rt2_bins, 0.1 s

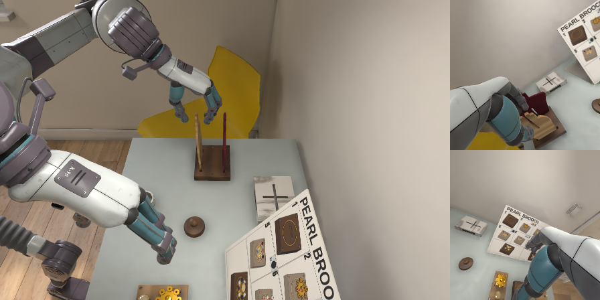R 601 23 298, 0 0 -100, 100 0 0, 119, tips 21 -13 152, 30 130 154, 6 130 155. L 566 417 200, 4 1 -100, -96 -29 -4, 40, tips 21 -28 153, 30 -88 155, 6 -88 154. Camera 800 -136 710, -18 66 -73, 96 29 2

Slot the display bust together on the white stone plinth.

0 128 128 128 128 128 128 0 128 128 128 128 128 128 128 128 128 128 128 125 128 128 128 169 128 128 128 128 128 128 128 128 128
